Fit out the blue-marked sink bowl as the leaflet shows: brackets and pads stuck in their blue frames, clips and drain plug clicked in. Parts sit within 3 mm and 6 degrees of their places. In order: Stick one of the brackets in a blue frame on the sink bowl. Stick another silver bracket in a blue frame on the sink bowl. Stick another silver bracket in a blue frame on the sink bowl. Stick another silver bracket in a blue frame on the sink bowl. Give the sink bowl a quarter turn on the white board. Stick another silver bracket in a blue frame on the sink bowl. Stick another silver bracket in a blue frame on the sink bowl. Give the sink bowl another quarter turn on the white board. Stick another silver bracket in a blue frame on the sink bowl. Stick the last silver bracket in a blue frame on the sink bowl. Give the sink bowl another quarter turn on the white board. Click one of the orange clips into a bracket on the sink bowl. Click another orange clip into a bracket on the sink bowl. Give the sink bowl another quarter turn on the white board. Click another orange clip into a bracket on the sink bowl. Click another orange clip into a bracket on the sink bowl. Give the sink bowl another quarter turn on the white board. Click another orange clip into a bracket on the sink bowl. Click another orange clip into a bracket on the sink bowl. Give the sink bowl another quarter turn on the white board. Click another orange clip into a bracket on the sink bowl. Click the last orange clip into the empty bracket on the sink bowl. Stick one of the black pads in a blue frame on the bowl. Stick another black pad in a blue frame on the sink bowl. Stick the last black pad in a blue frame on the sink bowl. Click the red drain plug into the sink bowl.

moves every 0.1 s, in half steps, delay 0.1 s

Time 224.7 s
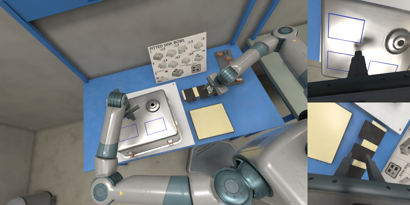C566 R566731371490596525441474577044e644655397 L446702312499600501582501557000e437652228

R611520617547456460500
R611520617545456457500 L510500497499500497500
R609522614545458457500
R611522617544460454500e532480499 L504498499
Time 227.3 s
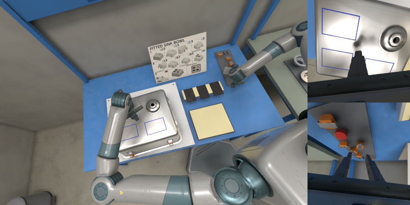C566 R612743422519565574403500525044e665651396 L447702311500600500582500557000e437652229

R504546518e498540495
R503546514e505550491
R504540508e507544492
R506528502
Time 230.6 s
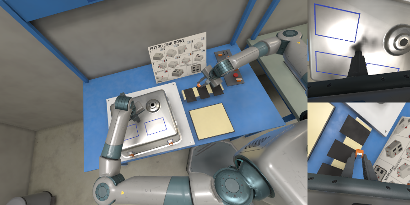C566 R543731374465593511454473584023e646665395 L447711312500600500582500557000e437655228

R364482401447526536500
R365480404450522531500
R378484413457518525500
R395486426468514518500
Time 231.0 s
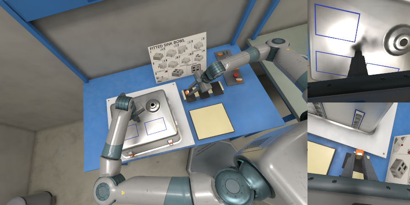C566 R523728360450586493468489594023e636676391 L447711312499600500582500557000e437655228

R421490443478510513500
R443492458486506508500e456516486
R467494475
hold
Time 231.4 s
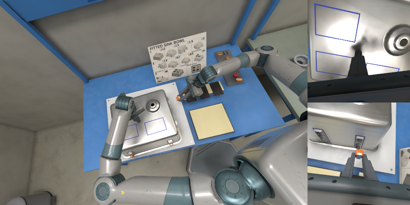C566 R510727350444581485474500596023e628680388 L447711312499600500582500557000e437655228

hold
R497500501
hold
hold
R490524498500498500500
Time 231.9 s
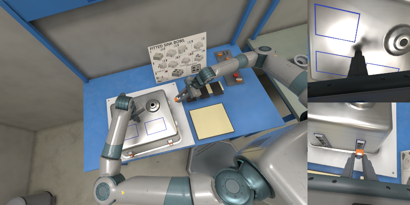C566 R510727350443581485474500596023e627680388 L447711312499600500582500557000e437655228

R478546496
R469570493497498501500
R464576493499498502500
R469564493
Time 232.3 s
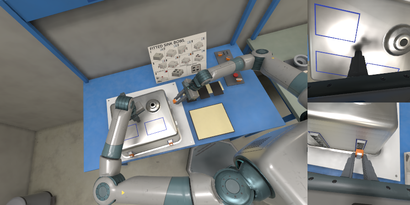C566 R505736349443581483472501596023e624685385 L447711312499600500582500557000e437655228

R474544495500498500500
R484522496
R490510498
R492504499
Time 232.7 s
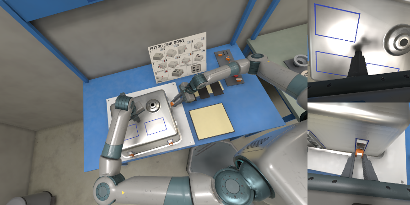C566 R502741348443581483472501596023e621688383 L447711312499600500582500557000e437655228

R490502498
R488502498
R484502496499500502500
hold
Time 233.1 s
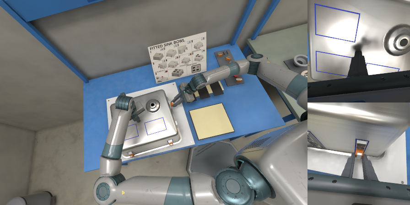C566 R502741348444581483472501596023e621688383 L447711312499600500582501557000e437655228

R484502496 L508536501
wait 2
R494504500
R501502503
R503504503
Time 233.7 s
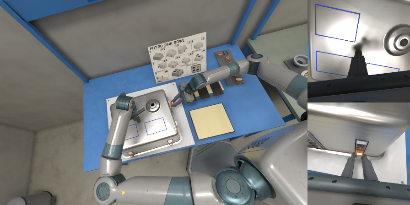C566 R502741348443581483472501596023e621688383 L447711312499600500582501557000e437655228

R502504501500500500500
hold
R498502499
R498504499
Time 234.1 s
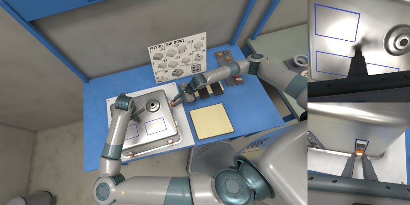C566 R502741348443580483472500596023e621688383 L447711312499600500582500557000e437655228

hold
R497504501
R496504501
R490504498
R486504497
R484506496
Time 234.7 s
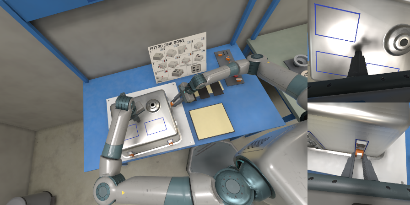C566 R502741348444581483472501596023e621688383 L447711312499600500582501557000e437655228

hold
hold
hold
R494506500
R501506503
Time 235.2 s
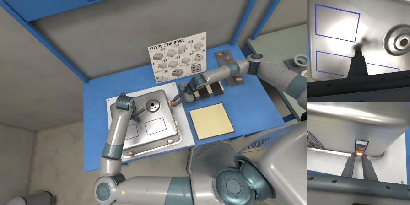C566 R502741348444581483472501596023e620688383 L447711312499600500582501557000e437655228

R503506503
hold
R500506500
R498506499
hold
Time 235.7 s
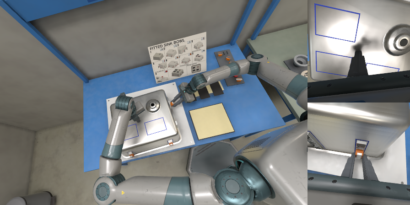C566 R502741348443580483472500596023e621688383 L447711312499600500582500557000e437655228

R496508499
R496508501
hold
R496506501
hold
R490506498
R486508497
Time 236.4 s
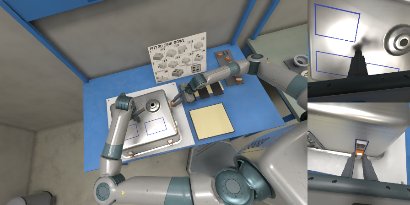C566 R502741348443580483472500596023e621688383 L447711312499600500582501557000e437655228

R484508496500500500500
hold
hold
R494508500
R501508503
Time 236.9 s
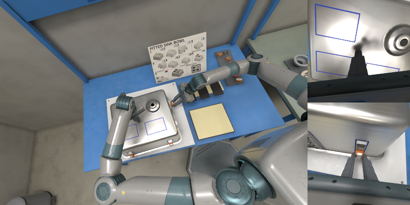C566 R502741348444581483472500596023e621688383 L447711312498600500582501557000e437655228

R503508503
hold
R500506500
R498506499
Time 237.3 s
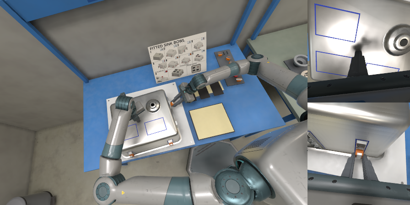C566 R502741348442580483471500596023e622688383 L447711312499600500582500557000e437655228

hold
R496508499
R496508501
hold
R495508502
R495506502
R489508500
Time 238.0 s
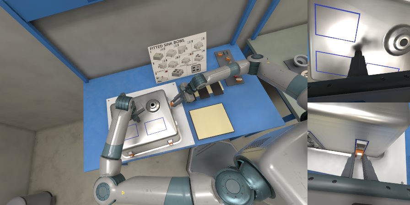C566 R502741348443580483471500596023e621688383 L447711312499600500582501557000e437655228

R486508497
hold
hold
hold
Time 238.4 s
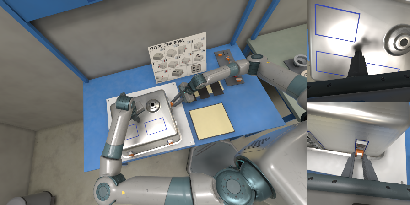C566 R501741348443581483472500596023e620688383 L447711312499600500582501557000e437655228

R497508501
R508508503
R509508503
hold
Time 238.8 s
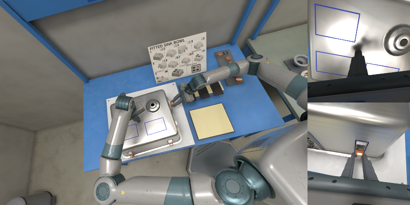C566 R501742348443580483471500596023e621689383 L447711312499600500582501557000e437655228

R502500501
R499498497
hold
R498502499
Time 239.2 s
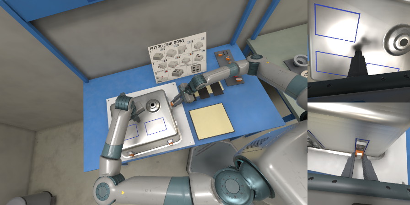C566 R501742348443581483472500596023e621689383 L447711312499600500582500557000e437655228

R497504503
hold
R499500504
R497496501
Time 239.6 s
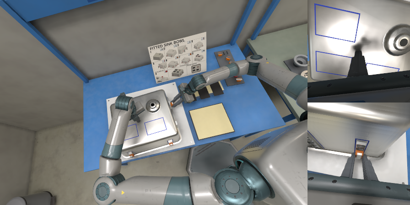C566 R501743348443581483472500596023e621689382 L447711312499600500582500557000e437655228

R494496500
R491500497
R491502497
hold
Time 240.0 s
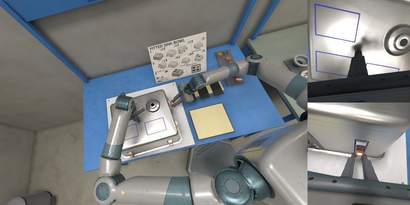C566 R501742348444581483472500596023e620689382 L447711312499600500582501557000e437655228

hold
R494502498
R498500499e497492503
R498500499500500500500e499492504
R500500500
R500498500
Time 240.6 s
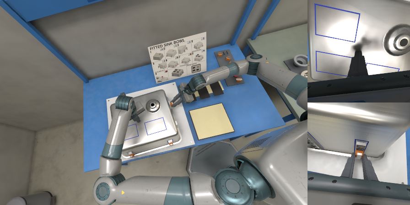C566 R501742348444581483472500596023e620688383 L447711312499600500582501557000e437655228

hold
R498496499
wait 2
R498494499
R500494500
R500492500
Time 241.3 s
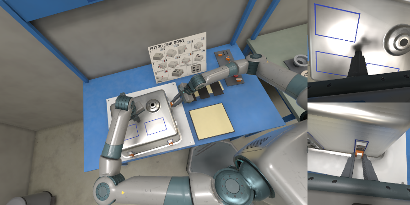C566 R501742348444581483472500596023e620687383 L447711312499600500582500557000e437655228

hold
hold
hold
hold
hold
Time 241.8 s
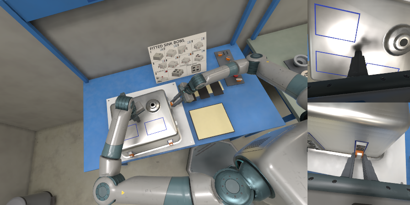C566 R501741348444581483472500596023e620687383 L447711312499600500582500557000e437655228

R501502503
R501504504
hold
hold
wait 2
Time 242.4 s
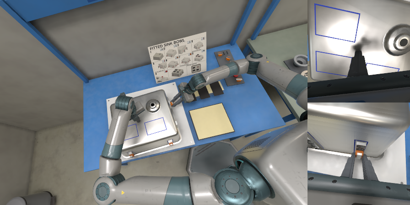C566 R501741349444581483472500596023e620687383 L447711312499600500582500557000e437655228

R500498500
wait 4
R500500500
hold
R501498498
hold
hold
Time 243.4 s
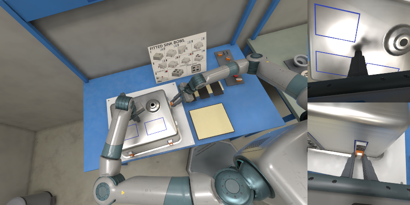C566 R501741348444581483472500596023e620687383 L447711312499600500582500557000e437655228

hold
R497500501
R496500501
R494502500
hold
R492502497
